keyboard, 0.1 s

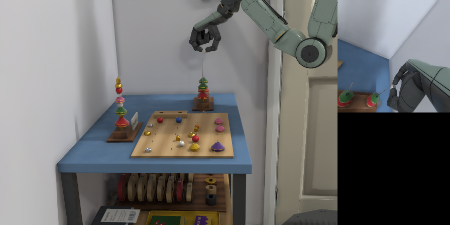R 130 201 1467, -6 100 3, -86 -7 51, 3, tips 22 40 128, 25 69 130, 8 54 77, -13 52 68. Base. Camera 1155, -1 29 96, 100 4 0

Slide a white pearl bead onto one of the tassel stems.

> a1 f1 s2 x3
